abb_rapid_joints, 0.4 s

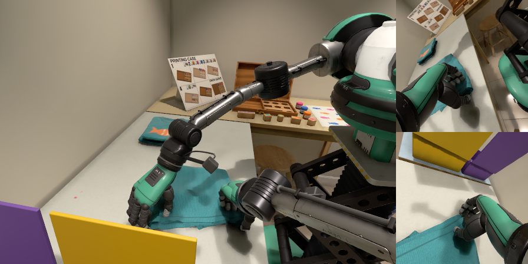R joints 77 -22 -94 32 78 -40 -2, 533 254 18, -1 -1 -100, 54 84 -2, 41, tips 15 19 124, 21 75 125, 4 75 125, -13 74 122, -28 77 109. L joints 58 83 -85 126 96 -33 -48, 334 192 19, 1 -5 -100, -27 96 -5, 40, tips 15 -19 124, 21 -75 125, 4 -74 125, -13 -75 121, -27 -77 109. Torso joints 236. Base. Camera 382 564 438, 17 -87 -47, -98 -22 5
T_ROB_R: MoveAbsJ [77.2,-21.7,-93.7,32.2,77.5,-40.3,-1.8], vmax, fine, tool0;
T_ROB_R: g_MoveTo 40.5;
T_ROB_R: Set_thumb [15.3,19.3,123.9];
T_ROB_R: Set_index [21.1,74.8,125.1];
T_ROB_R: Set_middle [3.8,74.8,125.2];
T_ROB_R: Set_ring [-12.6,74.3,121.7];
T_ROB_R: Set_little [-27.8,76.7,109.0];
T_ROB_L: MoveAbsJ [58.2,82.9,-84.8,125.6,96.4,-32.9,-47.9], vmax, fine, tool0;
T_ROB_L: g_MoveTo 40.4;
T_ROB_L: Set_thumb [15.4,-19.2,124.1];
T_ROB_L: Set_index [21.3,-74.7,125.3];
T_ROB_L: Set_middle [4.1,-74.5,125.0];
T_ROB_L: Set_ring [-12.6,-74.7,121.3];
T_ROB_L: Set_little [-27.3,-76.7,108.9];
Set_torso [235.8];
Set_base [0.0,0.0,0.0];

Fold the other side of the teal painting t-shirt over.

T_ROB_R: MoveAbsJ [77.0,-22.0,-93.7,31.6,77.6,-40.2,-2.1], vmax, fine, tool0;
T_ROB_R: g_MoveTo 26.9;
T_ROB_R: Set_thumb [15.3,28.7,122.9];
T_ROB_R: Set_index [21.1,70.1,125.0];
T_ROB_R: Set_middle [3.8,70.8,125.2];
T_ROB_R: Set_ring [-12.6,67.9,121.7];
T_ROB_R: Set_little [-27.8,69.9,109.0];
T_ROB_L: MoveAbsJ [58.0,82.7,-84.9,125.5,96.0,-32.7,-47.7], vmax, fine, tool0;
T_ROB_L: g_MoveTo 39.9;
T_ROB_L: Set_thumb [15.3,-19.3,124.1];
T_ROB_L: Set_index [20.3,-73.7,125.3];
T_ROB_L: Set_middle [4.0,-75.3,124.8];
T_ROB_L: Set_little [-27.2,-76.8,108.8];
Set_base [-0.2,0.1,0.0];
